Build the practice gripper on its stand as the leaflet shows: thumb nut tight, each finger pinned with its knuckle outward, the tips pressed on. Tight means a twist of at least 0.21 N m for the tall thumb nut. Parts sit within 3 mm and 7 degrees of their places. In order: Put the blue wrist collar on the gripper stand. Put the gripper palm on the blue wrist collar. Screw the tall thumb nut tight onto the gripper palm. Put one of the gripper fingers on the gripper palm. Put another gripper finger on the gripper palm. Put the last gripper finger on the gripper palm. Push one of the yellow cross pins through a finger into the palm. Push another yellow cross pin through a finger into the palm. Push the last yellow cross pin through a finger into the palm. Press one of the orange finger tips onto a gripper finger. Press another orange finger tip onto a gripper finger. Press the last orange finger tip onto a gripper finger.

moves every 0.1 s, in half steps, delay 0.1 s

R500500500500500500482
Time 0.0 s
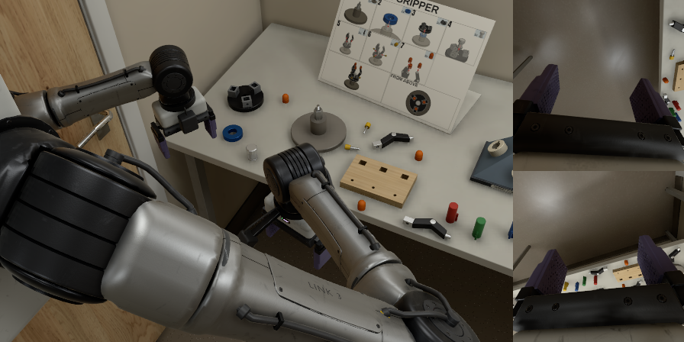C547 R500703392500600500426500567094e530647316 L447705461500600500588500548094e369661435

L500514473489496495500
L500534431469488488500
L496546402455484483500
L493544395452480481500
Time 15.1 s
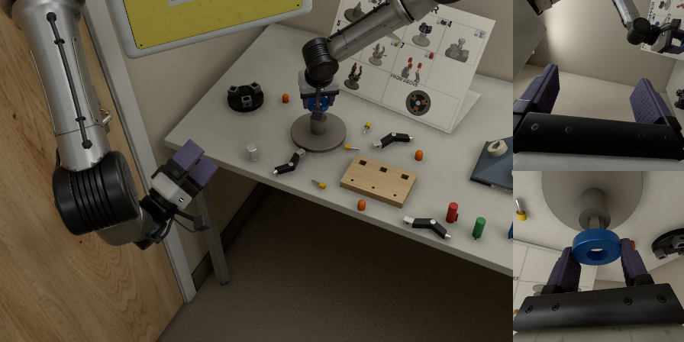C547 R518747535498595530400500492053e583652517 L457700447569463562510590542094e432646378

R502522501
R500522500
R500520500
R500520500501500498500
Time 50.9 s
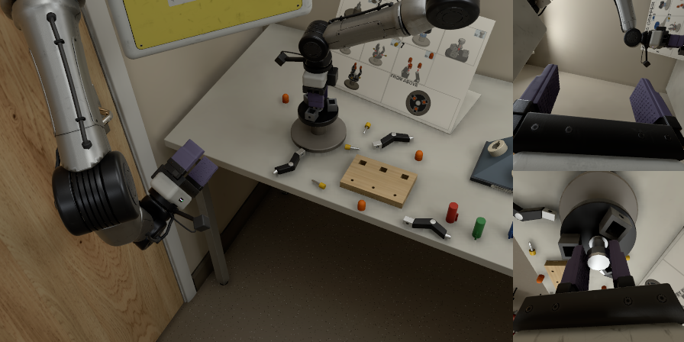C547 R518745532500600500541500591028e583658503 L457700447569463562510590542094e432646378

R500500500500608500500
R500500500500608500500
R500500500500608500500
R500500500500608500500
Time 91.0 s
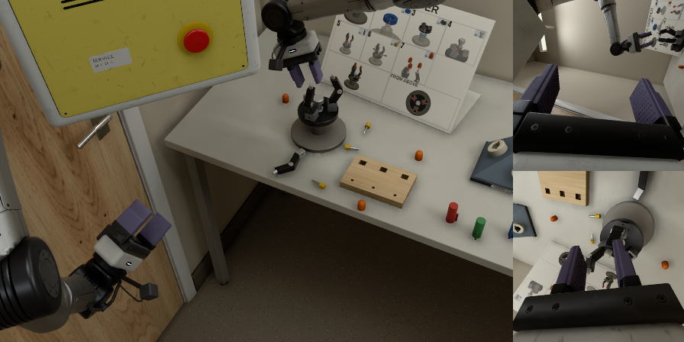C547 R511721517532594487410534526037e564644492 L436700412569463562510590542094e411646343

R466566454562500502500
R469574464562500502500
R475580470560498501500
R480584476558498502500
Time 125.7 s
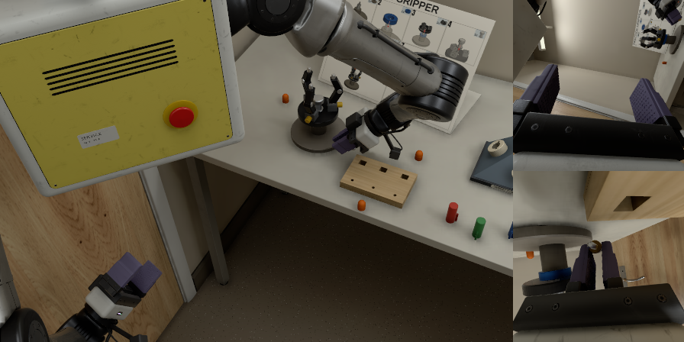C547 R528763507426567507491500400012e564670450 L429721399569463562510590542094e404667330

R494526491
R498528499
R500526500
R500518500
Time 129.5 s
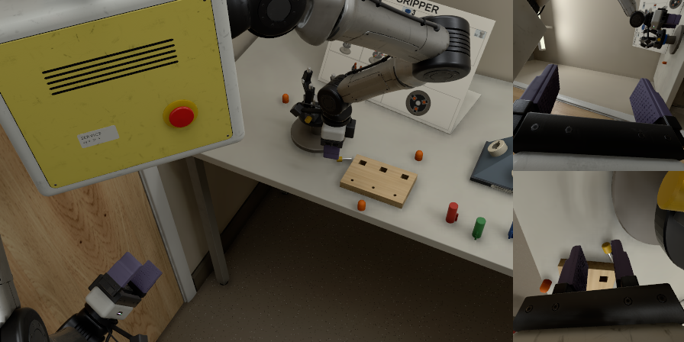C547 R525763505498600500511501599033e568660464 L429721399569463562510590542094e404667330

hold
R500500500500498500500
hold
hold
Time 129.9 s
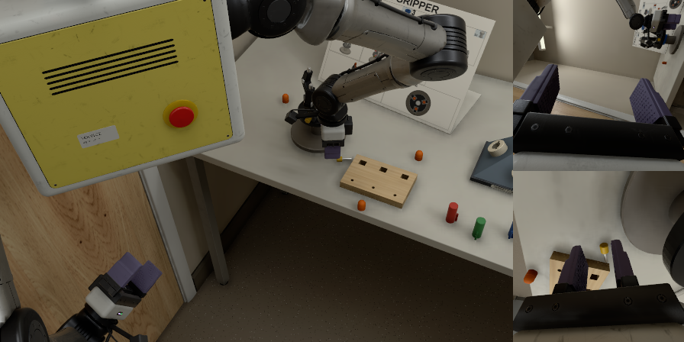C547 R525763505500600500503500600033e567660465 L429721399569463562510590542094e404667330

R501516506500502500500
R501534508500504500500
R500536507
R499530502500502500489
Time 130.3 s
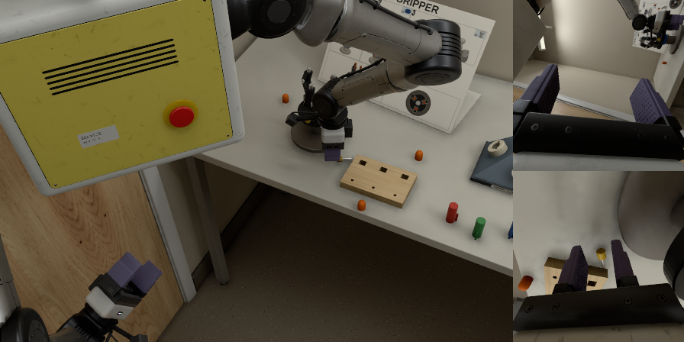C547 R525768506500600500504500600033e564664465 L429721399569463562510590542094e404667330

R501528498
R501526498
R500514500
hold
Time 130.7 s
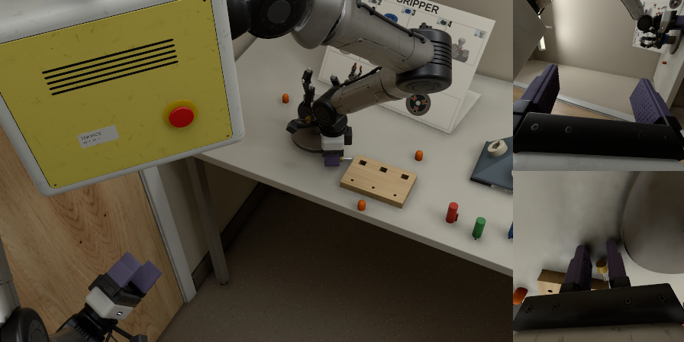C547 R525773506500600500505500600022e562667465 L429721399569463562510590542094e404667330

R502500501
R502500501500500500478
hold
hold
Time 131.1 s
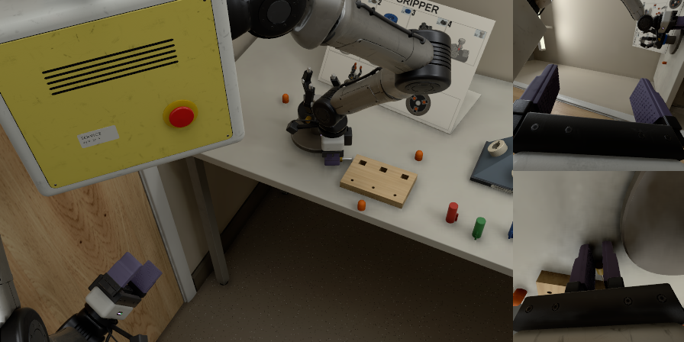C547 R525773506500600500505500600013e562667465 L429721399569463562510590542094e404667330

R500500500
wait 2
R500478500
R500454500
R502432501
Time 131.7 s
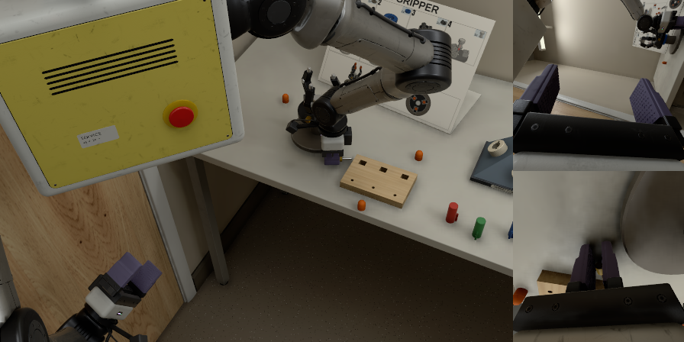C547 R525770506500600500505500600012e564664465 L429721399569463562510590542094e404667330

R500418500
R500410500
R500406500
R500406500
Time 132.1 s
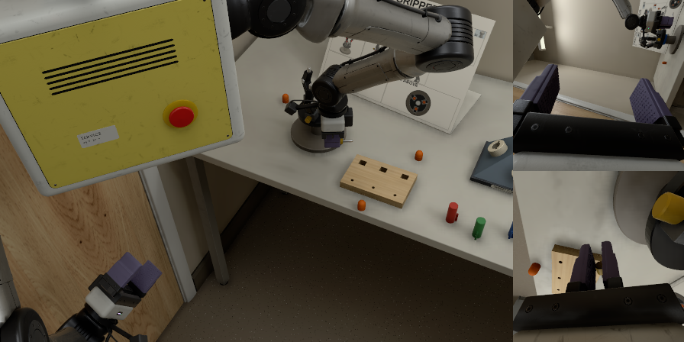C547 R525752506500600500505500600012e573650466 L429721399569463562510590542094e404667330

R500406500
R500406500
R501412498
R500444500
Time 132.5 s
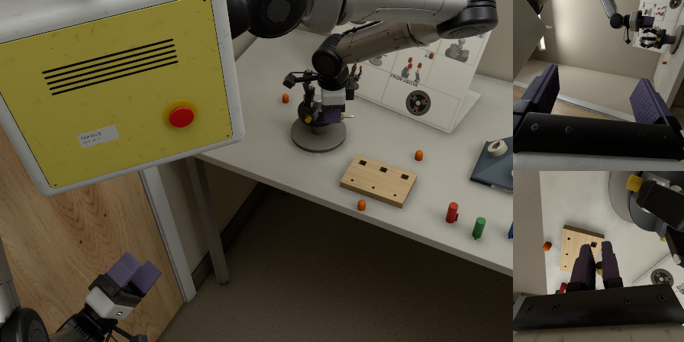C547 R525732506500600500505500600012e578634469 L429721399569463562510590542094e404667330

hold
R498500499
hold
B501499500
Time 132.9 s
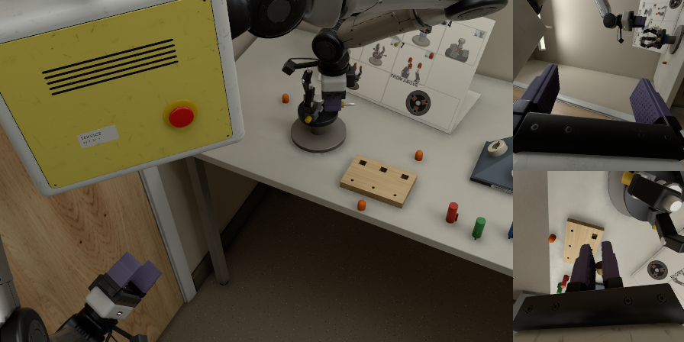C547 R525727506500600500505500600012e579632469 L429721399569463562510590542094e404667330

B507493500
B516482500
B523474500
B524474500
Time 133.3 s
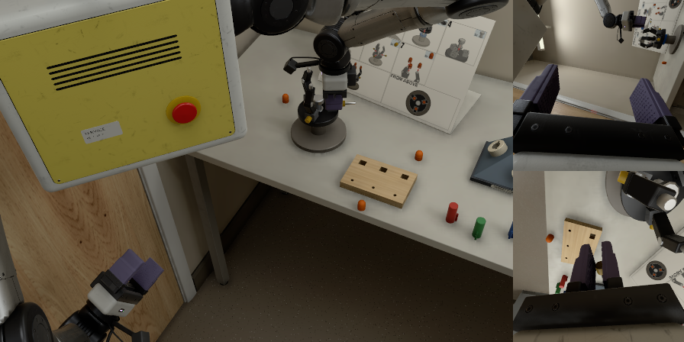C547 R527728509500600500505501600012e581632473 L431721402569463563510590542094e406667334

B516482500
hold
hold
hold
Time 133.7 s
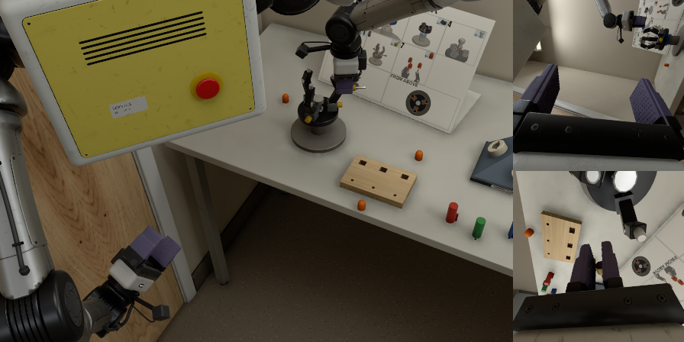C547 R533727520500600500505500600012e587632482 L437721413569462562511590543094e412667343

hold
hold
hold
hold
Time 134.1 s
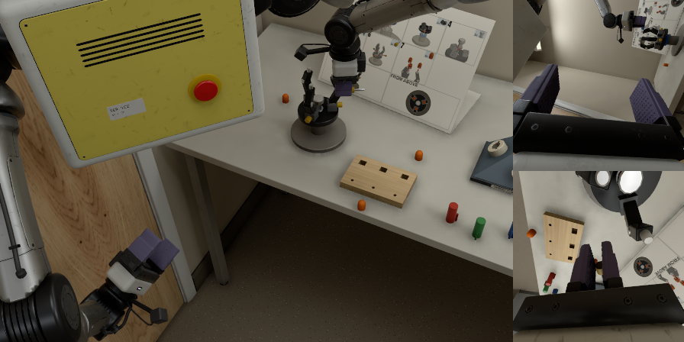C547 R532727519500600500505500600012e586632482 L436721411569463562510590542094e411667342

R511466532507510490500
R520436565515522479500
R509432587520530472500
R489450592524534470500
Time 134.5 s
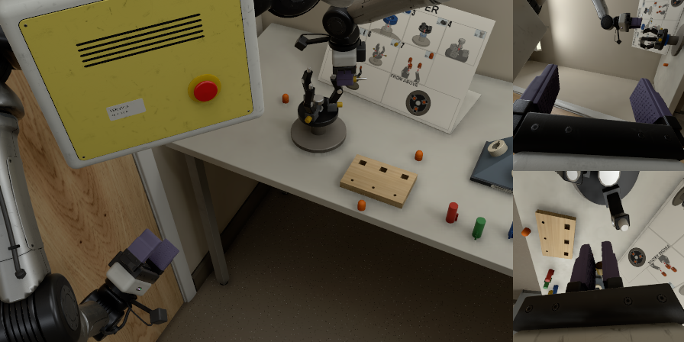C547 R535718528510599506515492599012e586631484 L437721411569463562510590542094e411667342

R468472595530536468500
R456492594534536465500
R446514584539538466500
R440534571543538467500
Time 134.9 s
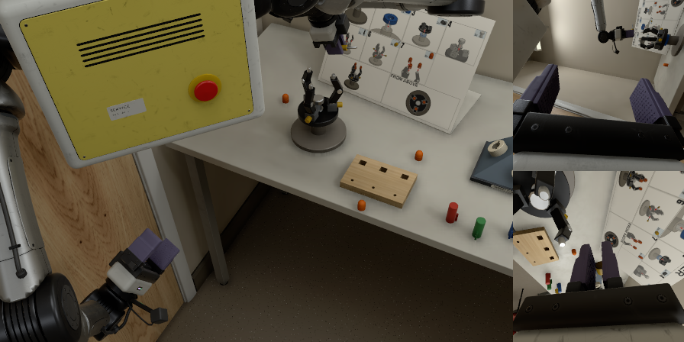C547 R528714548536591521535466587012e572654491 L436721411569463563510590542094e412667342

R438552557546534469500
R437562544548532470500
R442572530548528473500
R446582518549524476500
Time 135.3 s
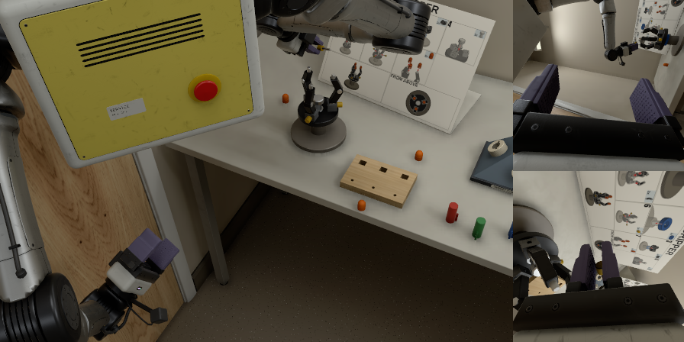C547 R517723558559573534543436563012e554670496 L436721411569463563510590542094e412667342

R451586507547520479500
R454586499540514482500
R465578495532510486500
R475562490523506492500
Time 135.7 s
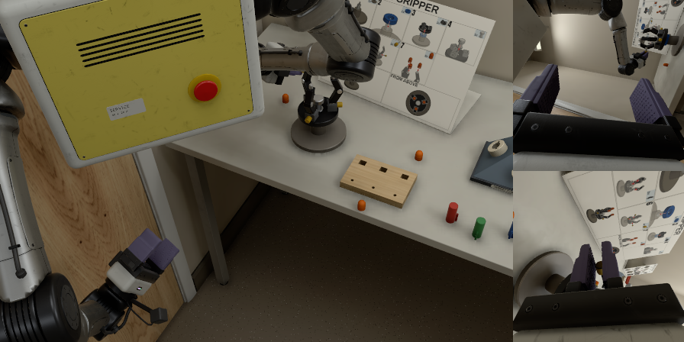C547 R506743561577546544537412528012e527686495 L436721411569463563510590542094e412667342

R493536478511502495500
R510514473e511504488
R512504479500500500500e519498494
hold
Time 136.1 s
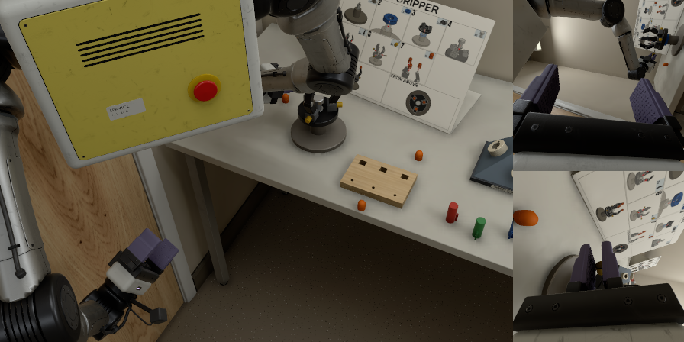C547 R505749556579541546535409520012e525688493 L436721411569463562510590542094e411667342

hold
hold
hold
hold
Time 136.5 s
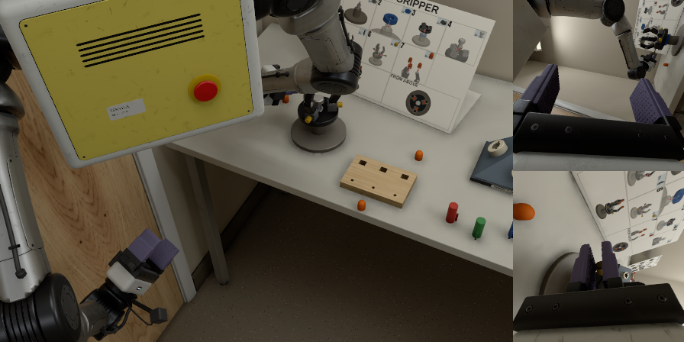C547 R505749556579541546535409520012e525688493 L436721411569463562510590542094e411667342

R502498497
R506498492
R510500490
R508502489
